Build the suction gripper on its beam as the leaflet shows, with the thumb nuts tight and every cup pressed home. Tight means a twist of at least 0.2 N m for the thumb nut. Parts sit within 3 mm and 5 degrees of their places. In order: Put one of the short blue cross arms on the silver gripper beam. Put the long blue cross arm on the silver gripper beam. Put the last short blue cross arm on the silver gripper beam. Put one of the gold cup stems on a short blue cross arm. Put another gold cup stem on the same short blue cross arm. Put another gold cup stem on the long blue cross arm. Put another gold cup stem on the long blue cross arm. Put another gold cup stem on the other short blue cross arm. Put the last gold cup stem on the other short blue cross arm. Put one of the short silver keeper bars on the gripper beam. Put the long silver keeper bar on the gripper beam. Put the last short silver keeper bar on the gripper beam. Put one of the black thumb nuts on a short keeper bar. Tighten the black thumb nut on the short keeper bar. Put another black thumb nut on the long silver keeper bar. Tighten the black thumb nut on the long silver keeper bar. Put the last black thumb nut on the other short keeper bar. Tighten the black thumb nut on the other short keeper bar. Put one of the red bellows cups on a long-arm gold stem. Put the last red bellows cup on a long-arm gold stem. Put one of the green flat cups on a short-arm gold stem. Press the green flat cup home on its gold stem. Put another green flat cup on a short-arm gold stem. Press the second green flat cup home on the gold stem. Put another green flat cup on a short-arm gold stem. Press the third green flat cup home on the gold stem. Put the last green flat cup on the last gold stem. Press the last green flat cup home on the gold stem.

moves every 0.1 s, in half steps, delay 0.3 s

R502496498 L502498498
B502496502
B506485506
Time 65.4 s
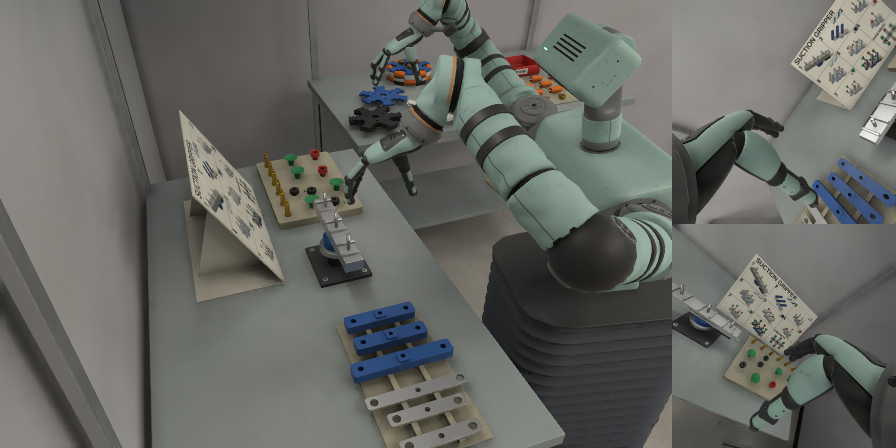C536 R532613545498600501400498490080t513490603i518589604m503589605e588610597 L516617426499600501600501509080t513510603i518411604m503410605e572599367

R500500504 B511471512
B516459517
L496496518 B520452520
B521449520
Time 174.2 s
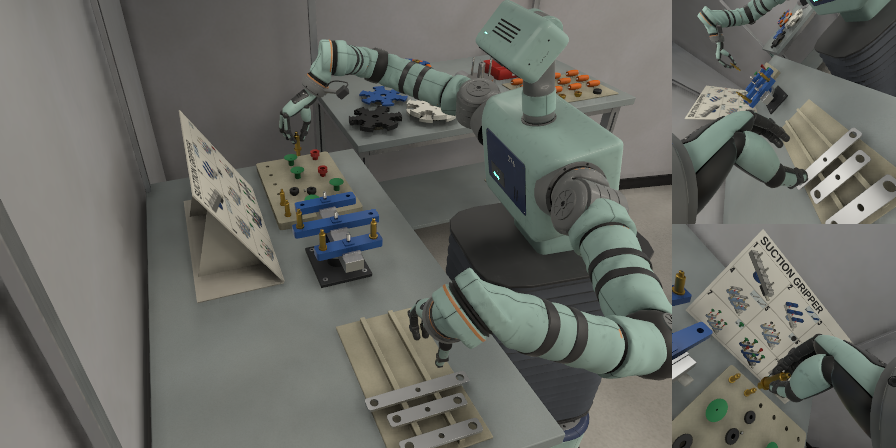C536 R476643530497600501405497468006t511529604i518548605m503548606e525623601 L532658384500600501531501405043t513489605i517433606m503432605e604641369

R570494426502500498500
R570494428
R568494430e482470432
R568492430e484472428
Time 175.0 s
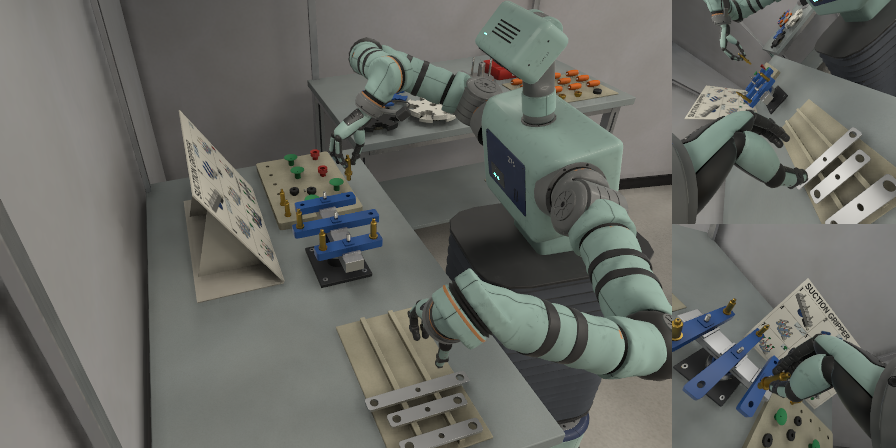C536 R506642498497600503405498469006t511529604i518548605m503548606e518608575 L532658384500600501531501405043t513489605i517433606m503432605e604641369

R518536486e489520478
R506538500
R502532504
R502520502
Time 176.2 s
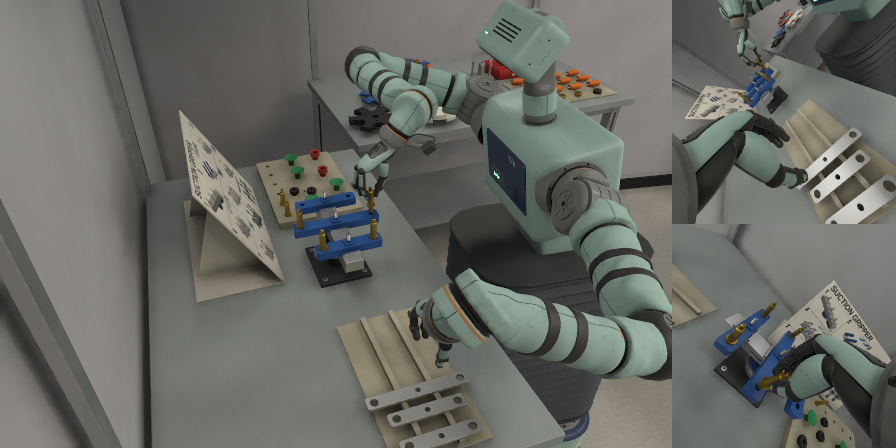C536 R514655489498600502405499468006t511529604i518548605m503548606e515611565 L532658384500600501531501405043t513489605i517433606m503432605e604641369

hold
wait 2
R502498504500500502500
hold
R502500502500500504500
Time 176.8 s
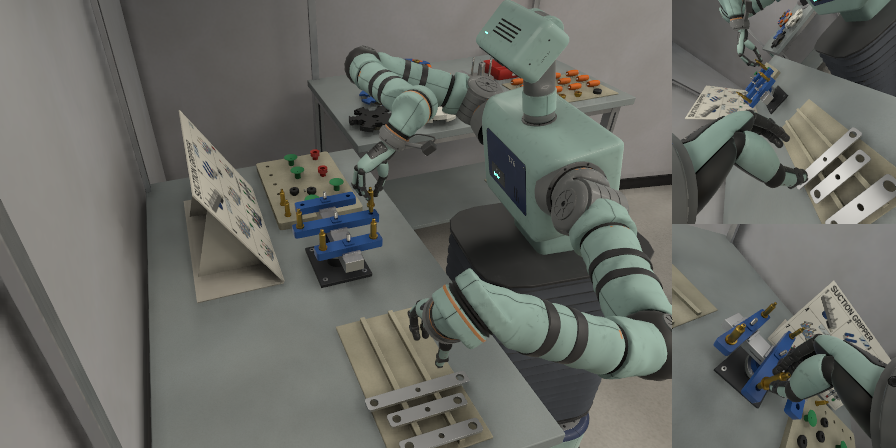C536 R514655489498600502405499468006t511529604i518548605m503548606e515611565 L532658384500600501531501405043t513489605i517433606m503432605e604641369

R504502502502500506500
R504502504
R504500504500500502500
R502500504
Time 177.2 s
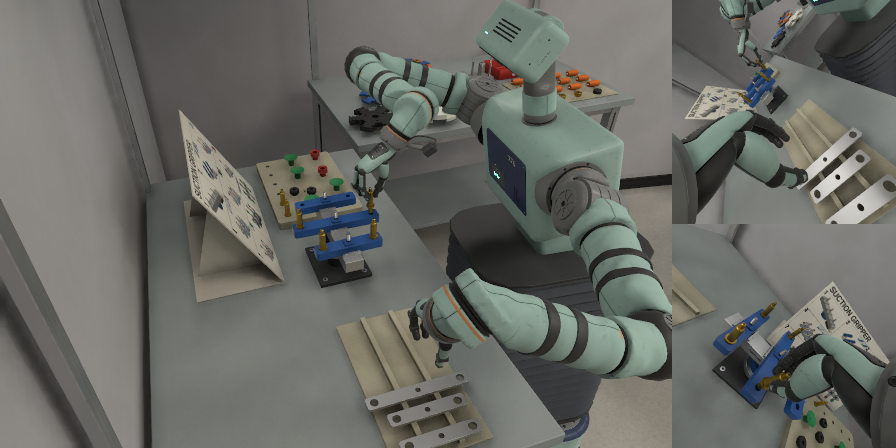C536 R514655489495600503405496468006t511529604i518548605m503548606e515611564 L532658384500600501531501405043t513489605i517433606m503432605e604641369

R502498504
hold
hold
hold
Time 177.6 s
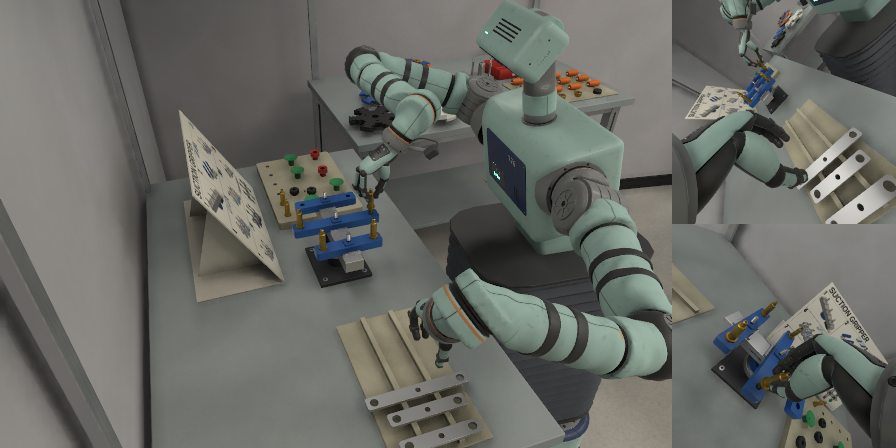C536 R514656489494600503405495468006t511529604i518548605m503548606e515611564 L532658384500600501531501405043t513489605i517433606m503432605e604641369

R502498500
R504498500502500502500
R504500502
R502502502500500500500
R502502502
R502502502
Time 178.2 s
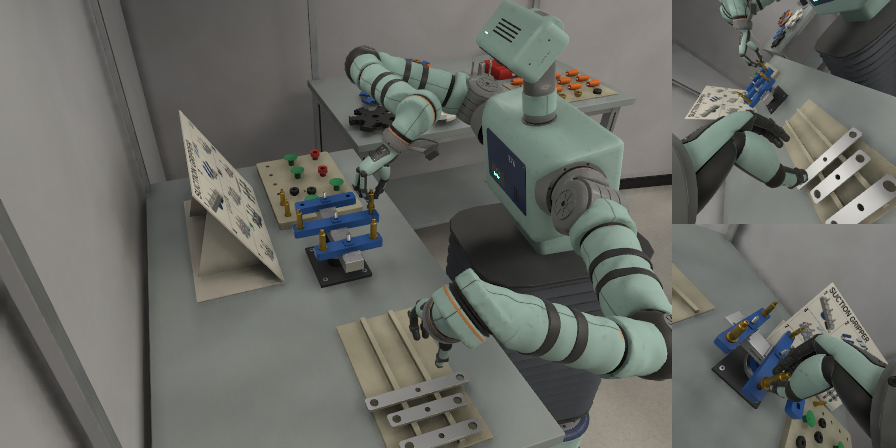C536 R515656489493600504405495468006t511529604i518548605m503548606e515610564 L532658384500600501531501405043t513489605i517433606m503432605e604641369

R502502502
R502502502
hold
hold
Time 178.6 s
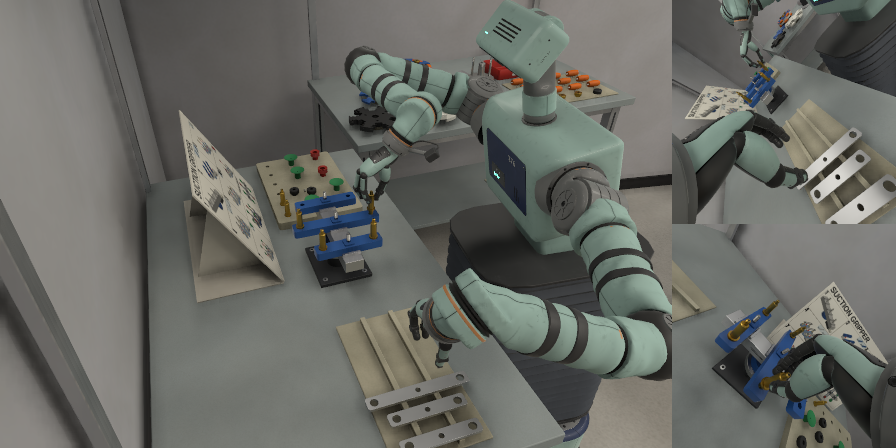C536 R515657489493600504405495468006t511529604i518548605m503548606e515611563 L532658384500600501531501405043t513489605i517433606m503432605e604641369

hold
R502500504498500500500
R500502504
R500504504496500498500
R502506504
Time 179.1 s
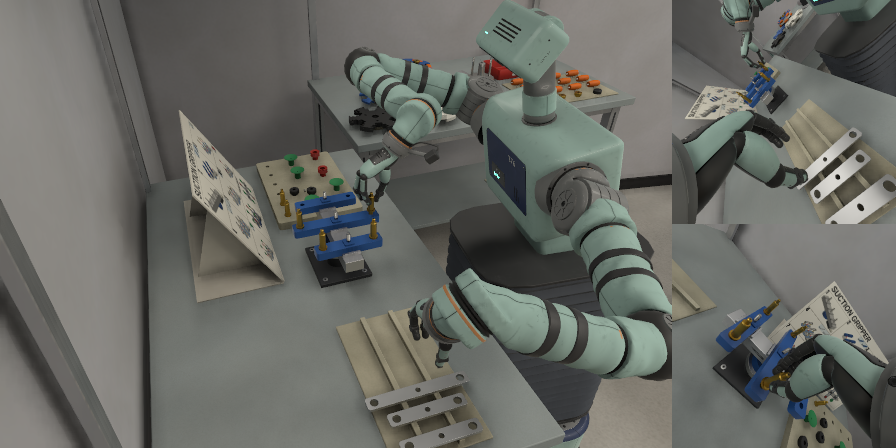C536 R515658489493600504405495468006t511529604i518548605m503548606e515612564 L532658384500600501531501405043t513489605i517433606m503432605e604641369

R502504504496500500500
R500502504496500500500e494520508
hold
R502498502
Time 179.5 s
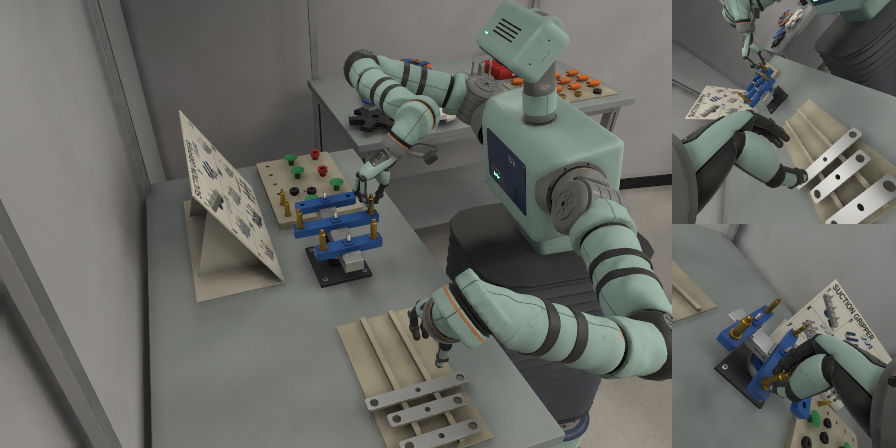C536 R515660489494600502405495468006t511529604i518548605m503548606e514614565 L532658384500600501531501405043t513489605i517433606m503432605e604641369

hold
hold
Rt501502500i500501500
Rt500501500
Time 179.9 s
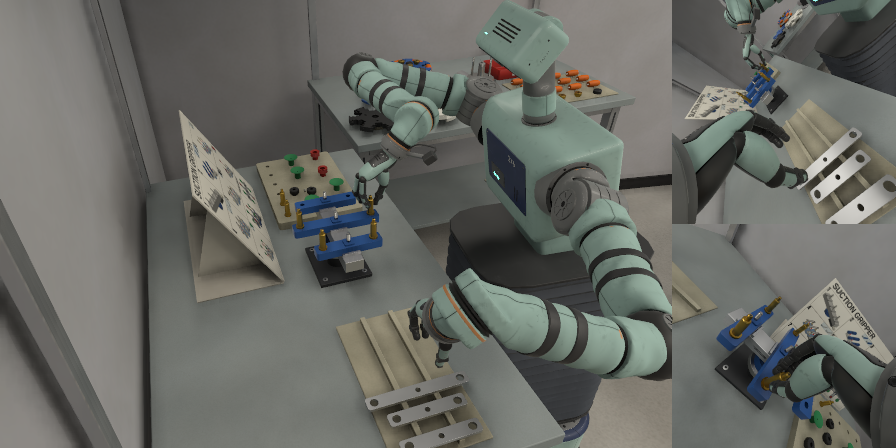C536 R514660489494600500405495468006t511529604i518548605m503548606e514615565 L532658384500600501531501405043t513489605i517433606m503432605e604641369

Rt500499500m500501500
Rt500499500m500502500
Rt500498500i500501500m500503500
Rt500497500i500502500m500503500
Rt501494500i500507500m500506500
Rt501492500i500510500m500509500
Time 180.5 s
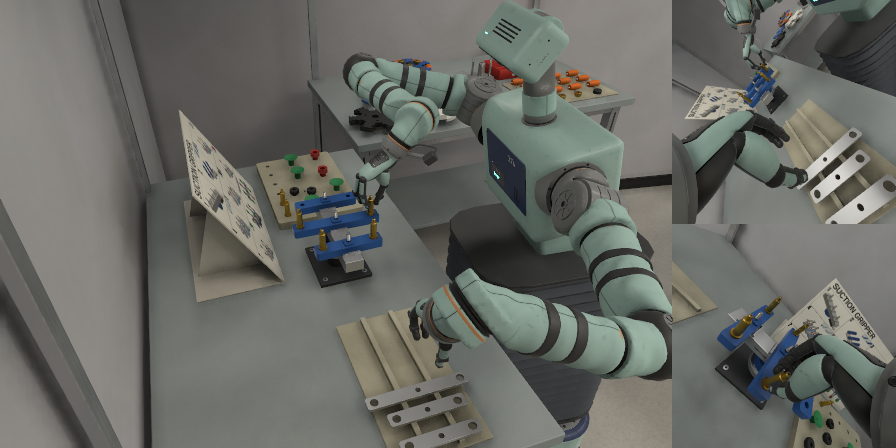C536 R514660489494600500405495468009t511528605i518549605m503550606e514615565 L532658384500600501531501405043t513489605i517433606m503432605e604641369

Rt501494500
R502492504t501497500
R502482504t501499500
R502468502i499500500
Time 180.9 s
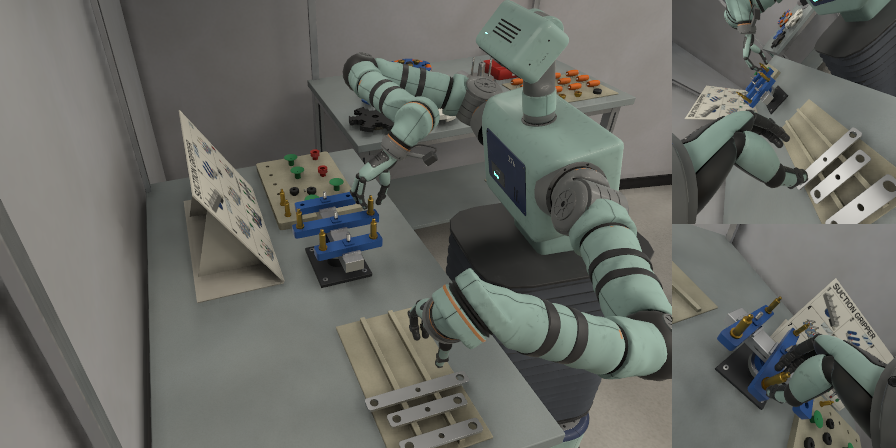C536 R514660489494600500405495468025t512520605i518558605m503558606e514615565 L532658384500600501531501405043t513489605i517433606m503432605e604641369

R500456502
R498446504
R490442512
R467456535
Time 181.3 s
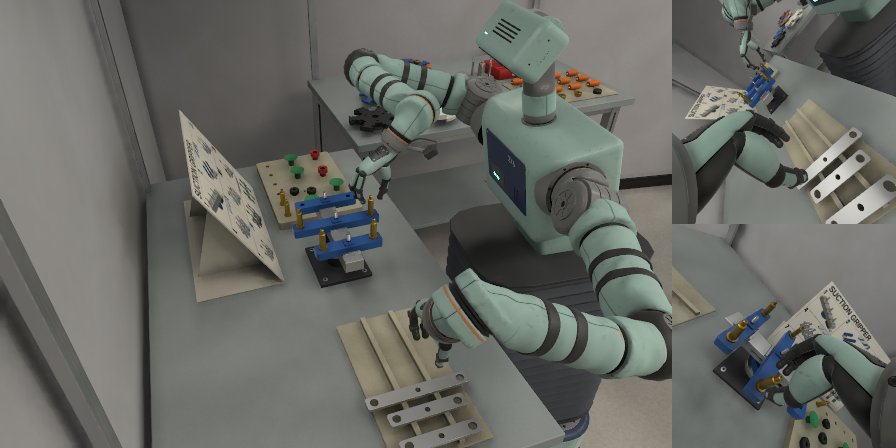C536 R514656489494600500405495468028t512519605i518560605m503560606e515613566 L532658384500600501531501405043t513489605i517433606m503432605e604641369

R443476554500500498500e500532560
R432494564
R428504566
R430508566
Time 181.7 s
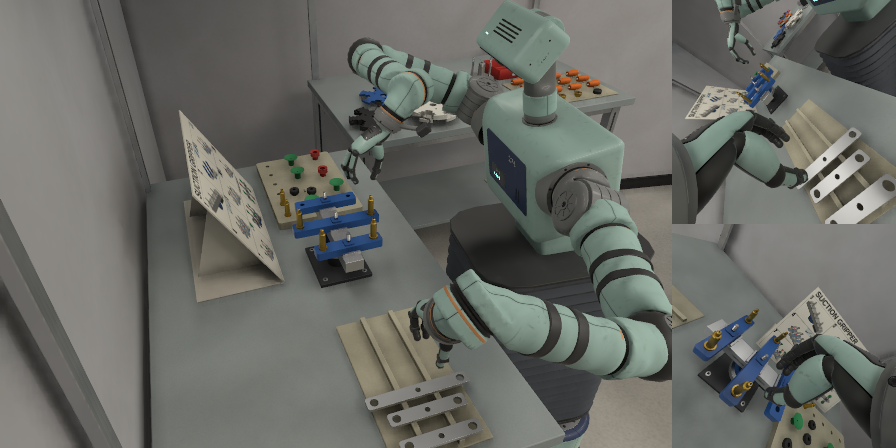C536 R509646494495600500405495468028t512519605i517559605m503560606e517608571 L532658383500600502531502405043t513489605i517433606m503432605e604641369

R430506566500500500500
R430506568
R430506570
R430506572e513536540
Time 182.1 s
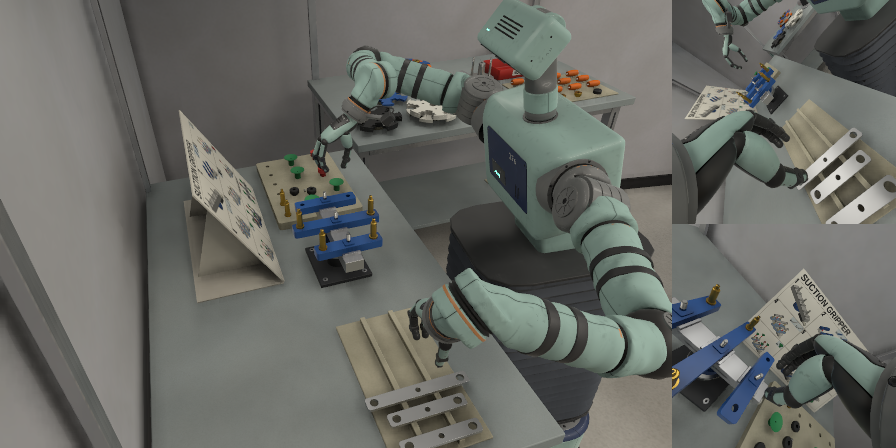C536 R493647508496600500405496468028t512519605i517559605m503560606e518617586 L532658384500600502531501405043t513489605i517433606m503432605e604641369

R432508570500500500500e511534532
R434510566e511530524
R438514562502500500500
R445530555
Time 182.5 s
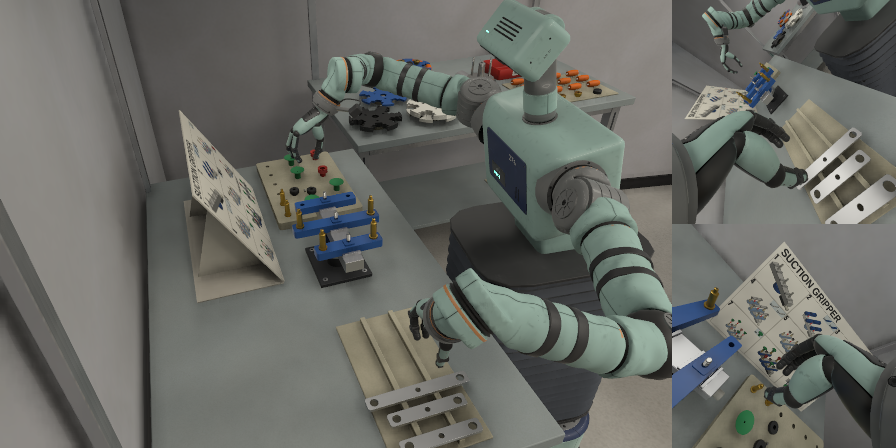C536 R475650525497600500405497468028t512519605i517559605m503560606e522627599 L532658384500600502531501405043t513489605i517433606m503432605e604641369

R453546547500502500500
R467556531
R482562516
R494562506
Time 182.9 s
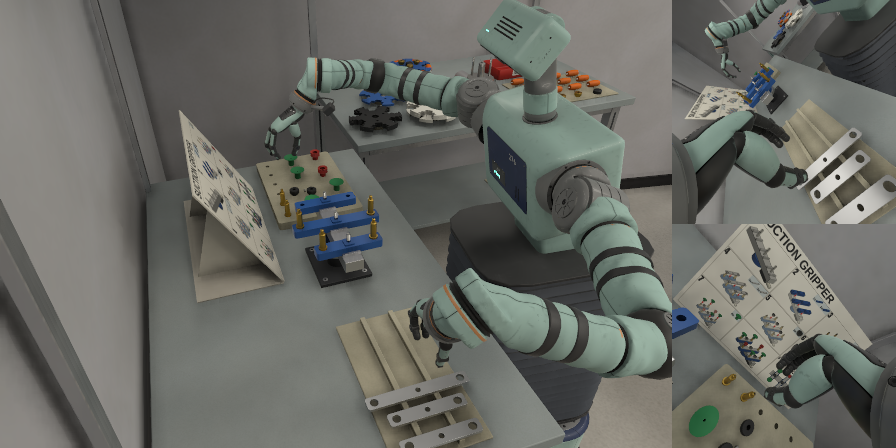C536 R463655536498600501405498468028t512519605i517559605m503560606e524631602 L532657384500600501531501405043t513489605i517433606m503432605e604641369

R502558502
R502550500
R502542498
R502532500
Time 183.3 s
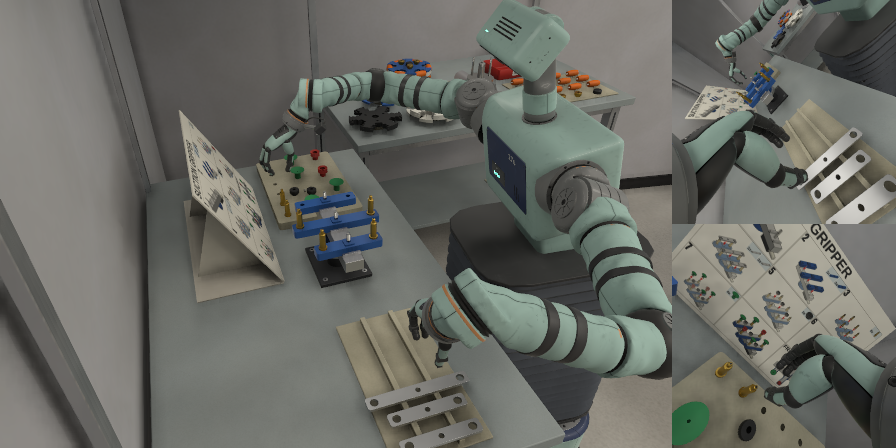C536 R459670539498600501405498468028t512519605i517559605m503560606e526640604 L532657384500600501531501405043t513489605i517433606m503432605e604641369

R500524502
R500522502
R502520502
R502518504
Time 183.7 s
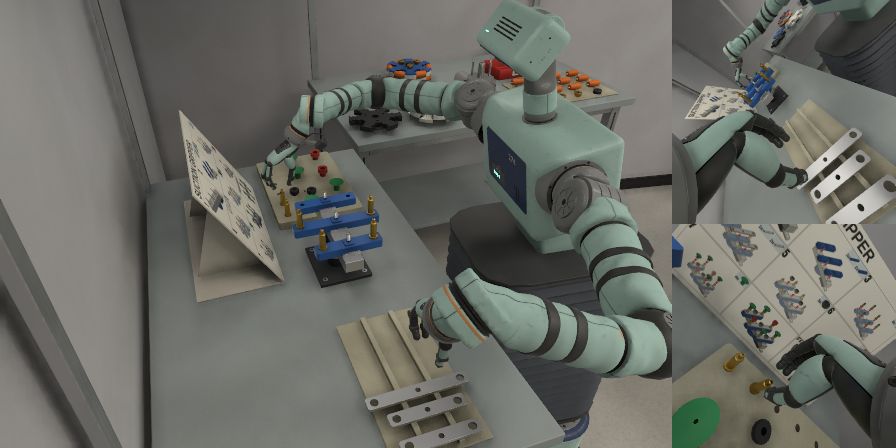C536 R459678539498600501405498468028t512519605i517559605m503560606e526644604 L532658384500600501531501405043t513489605i517433606m503432605e604641369

R502518504
R502516502
R502512502
hold
